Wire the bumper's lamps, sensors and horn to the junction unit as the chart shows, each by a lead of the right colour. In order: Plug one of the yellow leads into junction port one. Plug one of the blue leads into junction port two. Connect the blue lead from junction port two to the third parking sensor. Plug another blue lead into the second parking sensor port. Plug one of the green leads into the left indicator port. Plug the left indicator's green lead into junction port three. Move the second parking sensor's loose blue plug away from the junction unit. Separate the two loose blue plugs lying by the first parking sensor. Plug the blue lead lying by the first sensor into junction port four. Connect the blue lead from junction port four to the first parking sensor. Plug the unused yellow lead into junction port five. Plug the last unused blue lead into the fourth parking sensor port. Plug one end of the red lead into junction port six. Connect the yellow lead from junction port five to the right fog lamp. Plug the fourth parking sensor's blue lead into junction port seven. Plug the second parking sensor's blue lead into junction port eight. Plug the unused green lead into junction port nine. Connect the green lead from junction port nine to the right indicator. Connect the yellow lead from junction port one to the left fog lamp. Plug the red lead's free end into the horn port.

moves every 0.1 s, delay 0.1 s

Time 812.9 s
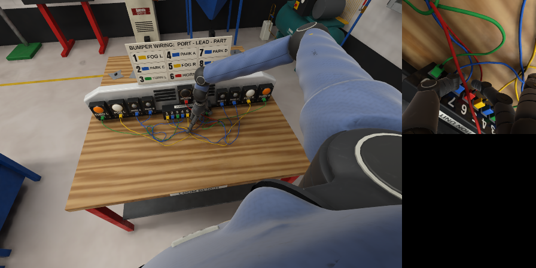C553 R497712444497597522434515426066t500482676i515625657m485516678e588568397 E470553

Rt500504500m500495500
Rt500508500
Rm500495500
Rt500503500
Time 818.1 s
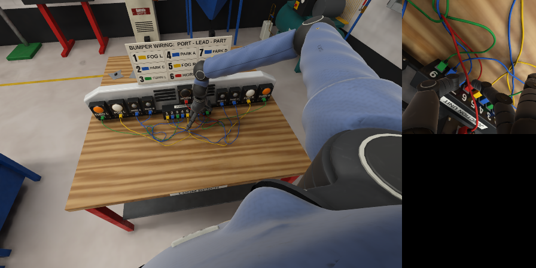C553 R496704442497597522435515426066t500482676i515625657m485516678e590564397 E470553

hold
Rt500489500m500512500
Rm500508500
hold
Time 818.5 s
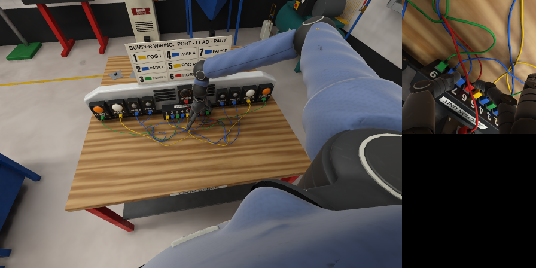C553 R496704442497597522435515426084t500469676i515625657m485526678e590564397 E470553

Rm500502500
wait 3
Rt500514501m500490501
hold
Rt500515500m500489501
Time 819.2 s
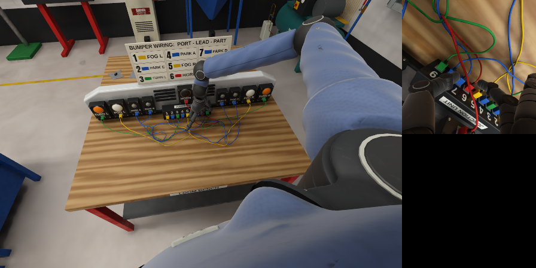C553 R496704442497597522435515426084t500471677i515625657m485529678e590564397 E470553

Rm500488499
hold
hold
hold
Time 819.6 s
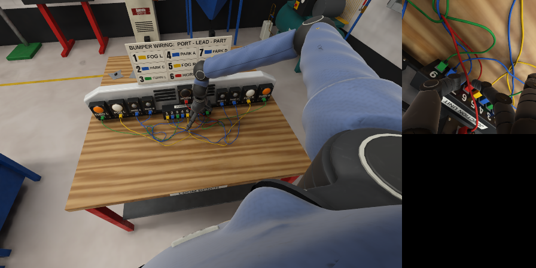C553 R496704442497597522434515426062t500485677i515625657m485515679e590564397 E470553

hold
hold
R488502499
R478506500500499500500
R479510500
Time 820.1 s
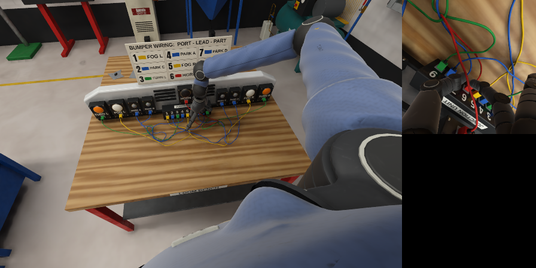C553 R495704442497597522434515426061t500485677i515625657m485512678e588565397 E470553

R487513500
R494514500
R498511500
R500505500
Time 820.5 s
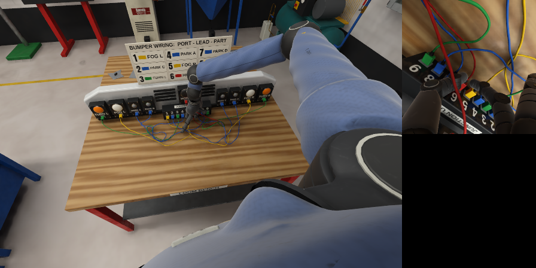C553 R489710443497598522435515425061t500485677i515625657m485512678e582569398 E470553

hold
hold
R499498500
R499497502e497498501
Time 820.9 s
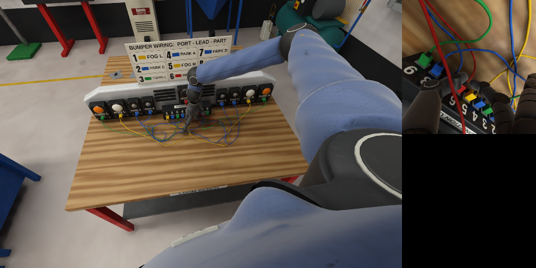C553 R488712443497597522435515425061t500485677i515625657m485512678e581570398 E470553

R498497505
R498497507
R498497506t500497501
Rt500493503
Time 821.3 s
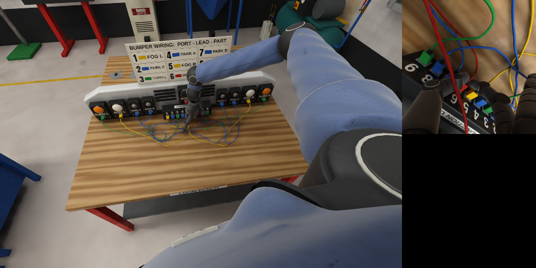C553 R488712445497598522435515425056t500490675i515625657m485513678e580569399 E470553

R498498503t500488504
Rt500483506
R498498502t500479506
R500498497t500476507
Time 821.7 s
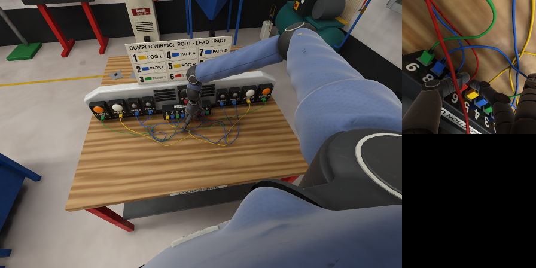C553 R488711445497598522435515425057t500489676i515625657m485513678e580569400 E470553

R502496493t500476506
R504488493
R506479495t500489502
R510476496t500501499
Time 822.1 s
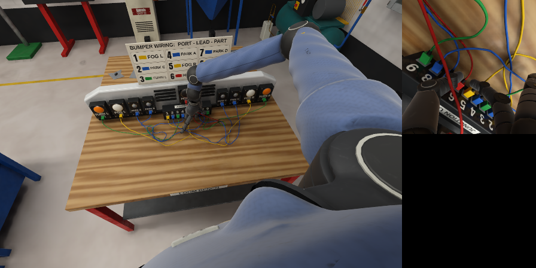C553 R489709442497597522435515425071t500475680i515625657m485513678e582568399 E470553

R510479495t500514495
R507487496t500516495
Rt500510497
Rt500502500
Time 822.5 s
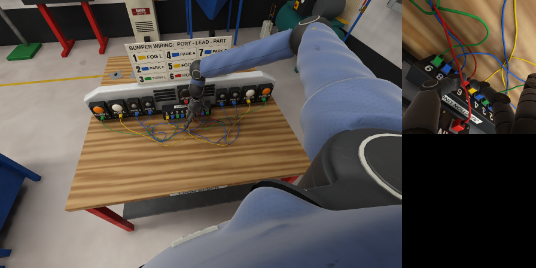C553 R492702441496597522435515425061t500485676i515625657m485513678e587564398 E470553

hold
Rt500486501m500510500
Rt500485500m500510499
Rt500485499m500510499
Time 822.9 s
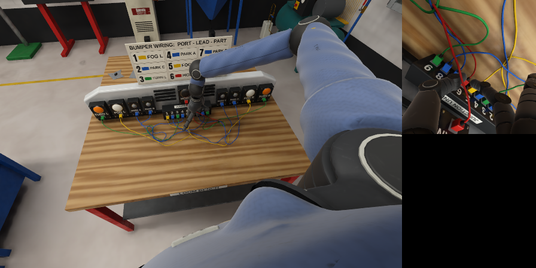C553 R492702441497597522435515425068t500480677i515625657m485516678e587564398 E470553

Rt500484499m500512500
Rt500488500m500514501
Rm500514501
Rm500510500
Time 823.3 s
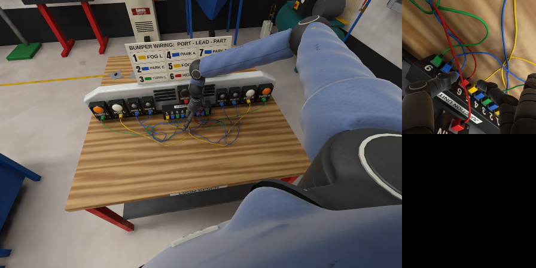C553 R492702441497597522435515425093t500462676i515625657m485531678e587564398 E470553

hold
hold
Rm500501500
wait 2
R499486498e500492501
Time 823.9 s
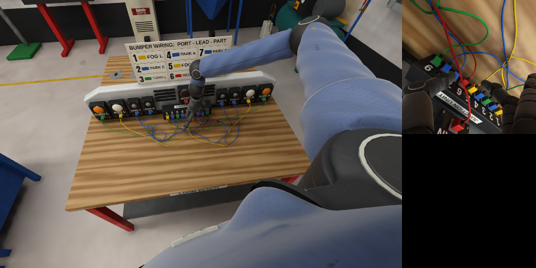C553 R492702441497597522435515425098t500461676i515625657m485538678e587564398 E470553

R500473498
R501465497
R504464494499500500500
R511463488
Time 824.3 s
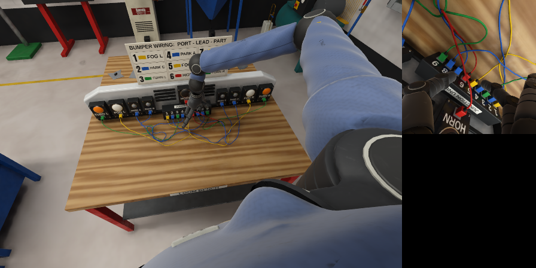C553 R492693441496597522435515425098t500460677i515625657m485538678e590559397 E470553

R519463481
R530464472500501500500e536482486
R538466466500502500500
R545477461499504500500
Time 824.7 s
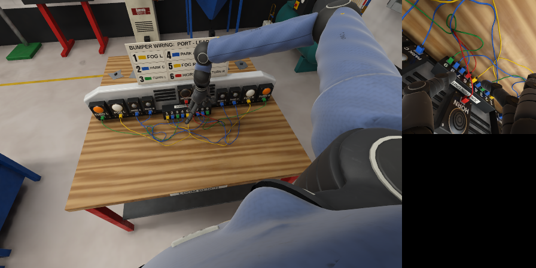C553 R500678433496597522435514426099t500460677i515625657m485538678e602552393 E470553

R549488459499505500500
R551496460499506501500e552501468
R551500460499506501500e553500466
R551501460500506501500
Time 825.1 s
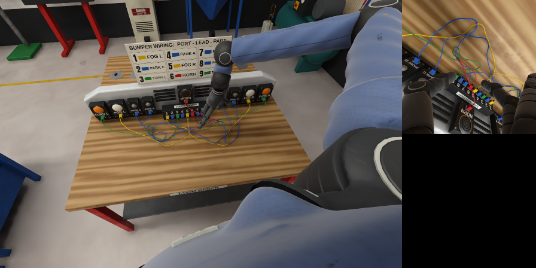C553 R520672418496597523430513430099t500460677i515625657m485538678e624550382 E470553

R550500460500506501500
R551500460500507501500
R550500461500507501500
R548500462499506501500
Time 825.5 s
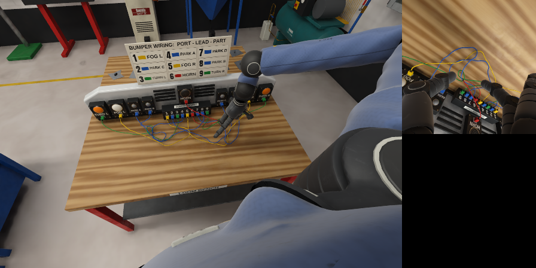C553 R542672402496597524423512437099t500460677i515625657m485538678e646551364 E470553

R544500465500505501500
R534500472500504501500
R524500480500503501500
R512499490
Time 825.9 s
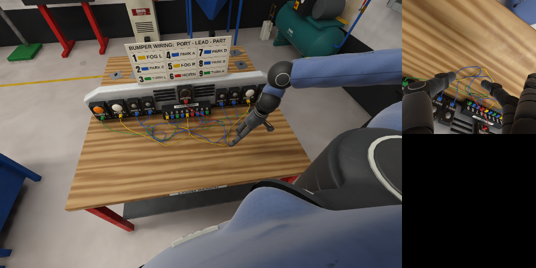C552 R560672388496597524418510443099t500460677i515625657m485538678e662552344 E470553

hold
hold
hold
Rt500488500i500498502m500512500
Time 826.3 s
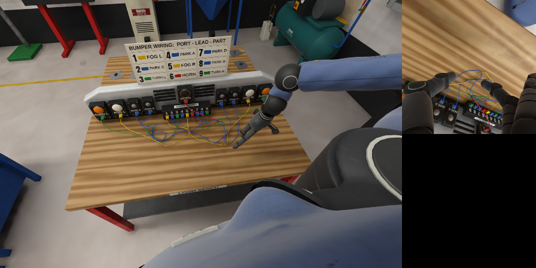C552 R563673386495597524418510444099t500460677i515625657m485538678e666552339 E470553

Rt500470500i500489509m500521501
Ri500482514m500521501
Rt500479499i500481513m500520499
Ri500484510m500515499
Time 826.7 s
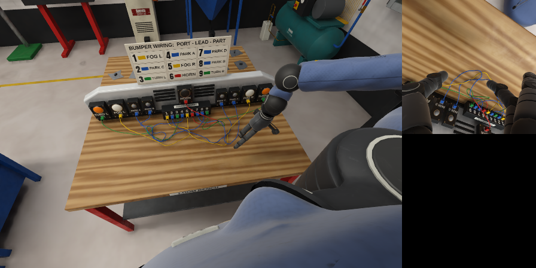C552 R563673386495597524418510444126t500437677i515616665m485556679e666552339 E470553

Rt500496500i500488507
Ri500489505
Ri500491504
hold
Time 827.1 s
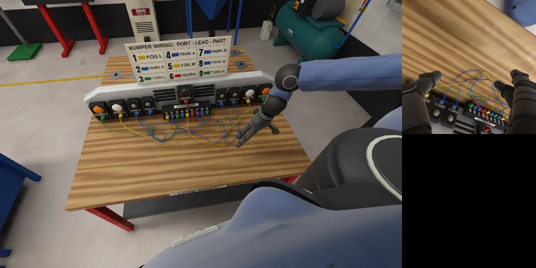C553 R563673386496597524418510444133t500428676i515598675m485570678e666552339 E470553

Rt500501500i500496501
hold
hold
hold
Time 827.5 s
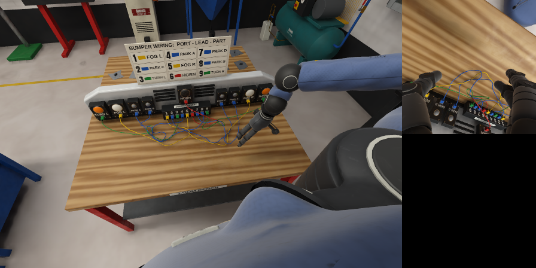C552 R563673386496597524418510444129t500429677i515591678m485570678e666552339 E470553

Rt500499500
hold
hold
hold
